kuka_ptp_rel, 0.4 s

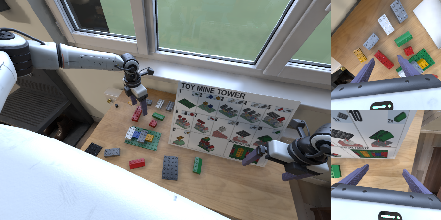R joints 66 59 -86 112 -108 79 -126, 398 -271 67, 0 0 -100, 0 -100 0, 128. L joints 88 50 -113 87 -90 66 10, 491 317 58, 0 0 -100, -46 -89 0, 86. Torso joints 399. Base. Head 22 52. Camera 140 28 596, 57 23 -79, 38 -93 0

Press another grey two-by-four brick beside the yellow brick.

R: PTP_REL {A1 -0.11, A2 -0.06, A3 -0.07, A4 -0.09, A5 -0.12, A6 -0.12, A7 0.01}
L: PTP_REL {A1 -2.57, A2 -9.65, A3 1.06, A4 -20.12, A5 6.83, A6 0.35, A7 13.18}
SET_torso({t1 1.2})
